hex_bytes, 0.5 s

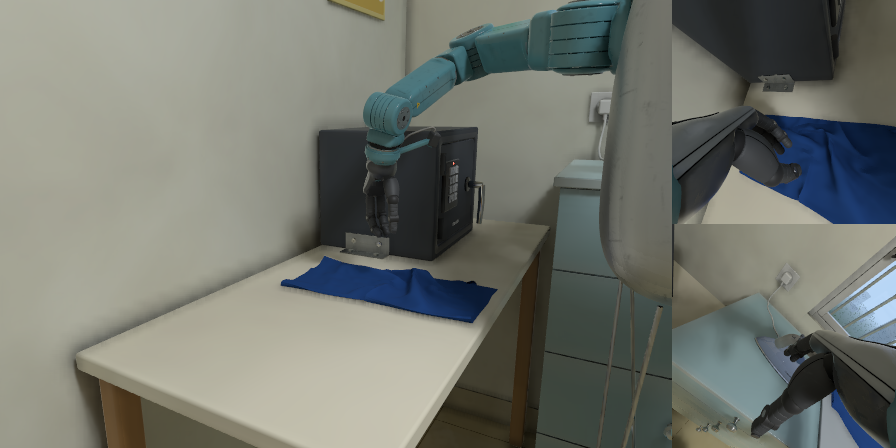R 677 -34 947, 0 100 -1, 51 1 86, 96, tips 15 -12 123, 21 106 124, 4 106 125. L 99 220 912, 14 94 -32, 33 -35 -88, 26, tips 15 -26 124, 22 -67 125, 4 -68 125. Camera 1091, 0 23 97, 100 1 0

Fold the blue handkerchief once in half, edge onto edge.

80080080080080080000080080080080080080080080080077384C7857738456ECB93800800800800800800800800800
